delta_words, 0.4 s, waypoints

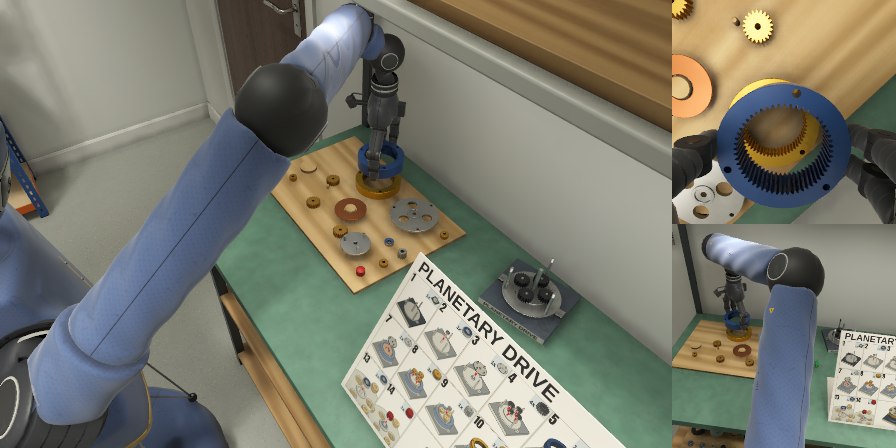R 94 750 982, 0 100 1, 30 -1 95, 106, tips 0 -66 177, 15 62 178, -15 63 178. Base. Camera 844, -1 71 71, 100 2 0

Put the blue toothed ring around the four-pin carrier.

R right 92 up 22 near 122 tipnear 1 ccw 3 close 15t500526499i500479500m500478500 B500500500
